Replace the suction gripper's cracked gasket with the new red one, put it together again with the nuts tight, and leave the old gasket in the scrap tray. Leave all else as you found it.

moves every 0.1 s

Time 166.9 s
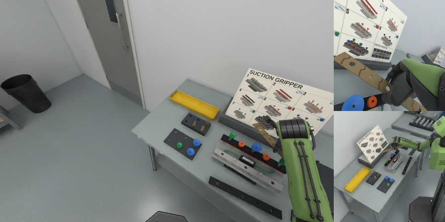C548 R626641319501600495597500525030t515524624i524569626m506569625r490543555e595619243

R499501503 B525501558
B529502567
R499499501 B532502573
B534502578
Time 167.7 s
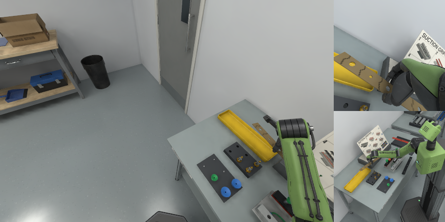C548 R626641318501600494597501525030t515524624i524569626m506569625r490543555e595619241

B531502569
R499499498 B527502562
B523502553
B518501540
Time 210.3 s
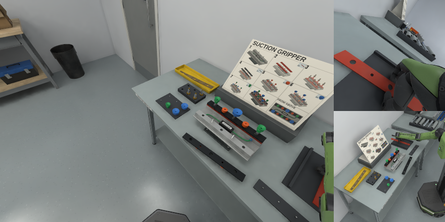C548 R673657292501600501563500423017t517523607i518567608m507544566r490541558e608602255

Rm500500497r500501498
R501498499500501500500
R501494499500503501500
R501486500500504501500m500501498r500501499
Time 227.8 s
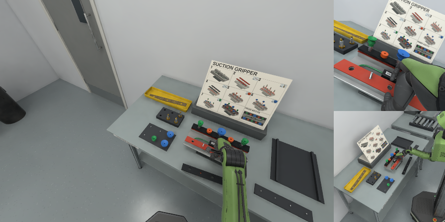C548 R561667329482598511550500586022t516520607i518571608m507545562r490543556e550638231

Rt500498499m500500507r500499505
Rm500500507r500499505
R499496500500498499500i499500500m500500506r500499505
R499488500499496497500r500499505
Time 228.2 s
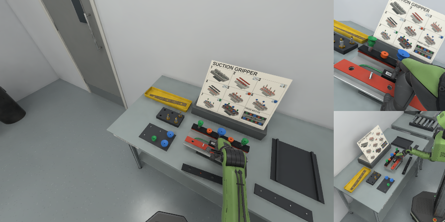C548 R561667329482598511550499587026t516518606i517576608m507544571r490541563e550638231

R499479500498493495500m500500503
R499472501497490493500
R498467501497488492500
R498466501497487491500
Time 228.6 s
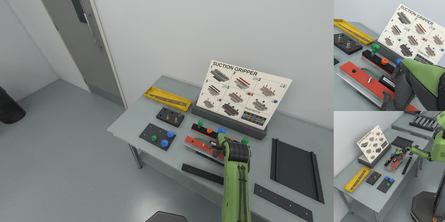C548 R561656329490599506538498592026t516518606i516575608m507544574r490541566e550638236

R498468501497488492500
R499472501496490493500
R499480501497493496500
hold
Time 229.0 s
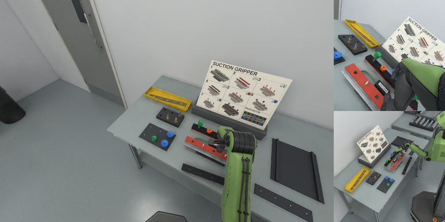C548 R561645329500600501524499597026t516518606i516575608m507544574r490541566e550637244

hold
R500500499
hold
Rt500500501i500501502m500499501
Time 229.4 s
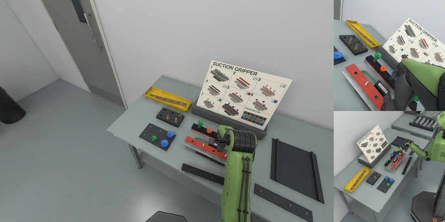C548 R561644329500600500524500597026t516518606i516575608m507544574r490541566e550636245

Rt501496508i500507510m499500512
Rt502486515i502519516m498510532
Rt500476515i505525513m499540546
Rt499476509i505519506m501559537
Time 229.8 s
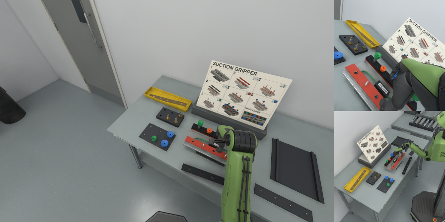C548 R561644329500600500524500597055t518505621i518595624m505554608r490541566e550637245

Rt500484502i506507501m502547517
Rt498493499i504504499m501528502
Rt498497499
Rm500505500
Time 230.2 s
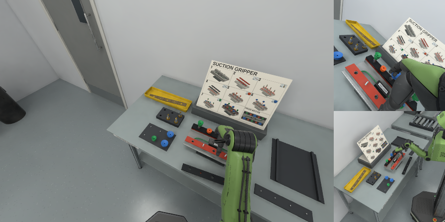C548 R561644329500600500524500597096t516489623i524605624m506605625r490541566e550637245

Ri500501500
B500500502
B501500514
B503500532
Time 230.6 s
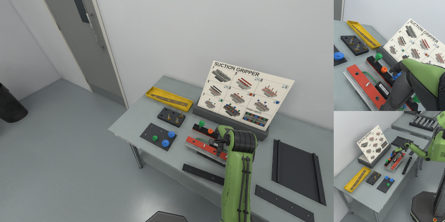C548 R561644329500600501524500597096t515488623i524606624m506606625r490541566e550637244

R499500501500499500500 B504500550
B505500559
B505500558
R500500500 B504500547
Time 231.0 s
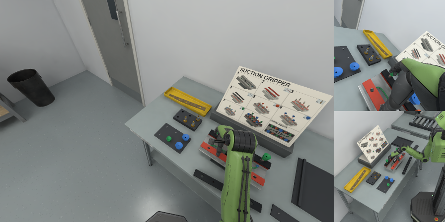C548 R561645329500600500523500597096t515488623i524606624m506606625r490541566e551636243

B502500530
R501500499500500500500
hold
hold
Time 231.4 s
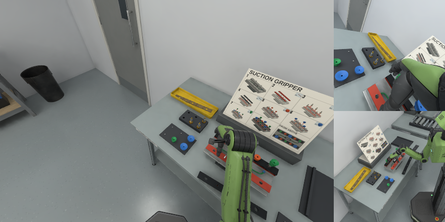C548 R561645329500600500523500597096t515488623i524606624m506606625r490541566e550636245

hold
hold
hold
hold
hold
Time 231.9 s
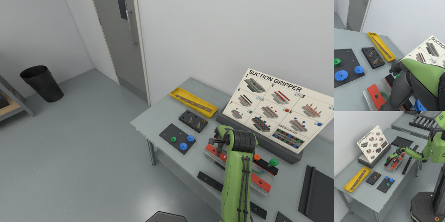C548 R561645329500600500523500597096t515488623i524606624m506606625r490541566e550636245

hold
hold
R496500504500498500500t500513501i500488501m500492500
R491500508500495500500t500517501i500484501m500488500
R489501514500494500500t500515501i500486501m500488500
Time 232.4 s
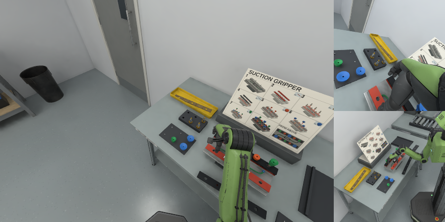C548 R559645331500600500519500598078t515501624i524593625m506597625r490541566e548636246

R489503518500494500500t500513500i500487500m500488500
R491507523500495500500t500513500i500487500m500488500
R494510526500496500500t500513500i500488500m500488500
R496512529500497500500t500511500i500488500m500488500
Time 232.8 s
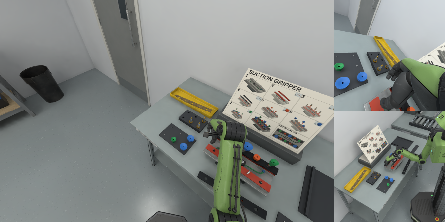C548 R556648341500600500512500599049t515516624i524578625m506582625r490541566e546635253

R496513531500497500500t500509500i500488500m500488500
R495513532501497500500t500509500i500493500m500488500
R495513532501497500500t500508500i500495500m500489500
R496513531501497500500t501500500m500499500
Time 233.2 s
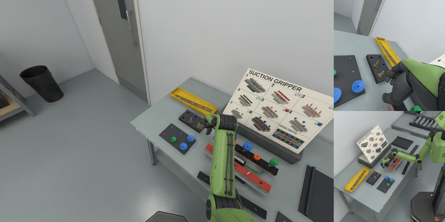C548 R554653354500600500508500600026t515526624i524568625m506568625r490541566e545631262

R496513531500498500500t501505499i499494499m500498499r500500498
R496513531500498500500t501500500i500499500m500499500r500499500
R496512531501498500500t500505499i500499499m500496499r500500499
R496512529501498500500t499500500i500501500m500498500r500500501
